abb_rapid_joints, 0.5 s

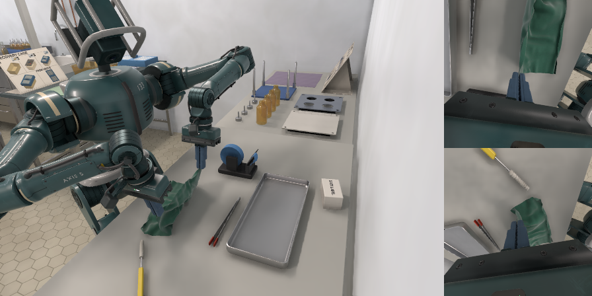R joints 81 48 -70 104 98 -94 -49, 441 -173 972, -6 24 -97, -96 -26 0, 2. L joints 110 33 -104 117 -77 70 7, 381 53 970, 5 -17 -98, -96 -27 0, 2. Torso joints 355. Base. Camera 933 -485 1440, -57 67 -48, 77 63 -5
T_ROB_R: MoveAbsJ [81.1,48.3,-70.5,104.1,98.4,-94.4,-49.2], vmax, fine, tool0;
T_ROB_R: g_MoveTo 1.7;
T_ROB_L: MoveAbsJ [110.2,32.5,-103.6,117.1,-77.2,69.9,7.0], vmax, fine, tool0;
T_ROB_L: g_MoveTo 1.6;
Set_torso [355.4];
Set_base [0.0,0.0,0.0];

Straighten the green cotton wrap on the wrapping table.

T_ROB_R: MoveAbsJ [85.3,51.8,-66.9,109.2,104.5,-99.3,-45.2], vmax, fine, tool0;
T_ROB_R: g_MoveTo 3.3;
T_ROB_L: MoveAbsJ [115.6,31.8,-98.0,120.4,-70.3,74.1,11.7], vmax, fine, tool0;
T_ROB_L: g_MoveTo 3.3;
Set_torso [357.4];
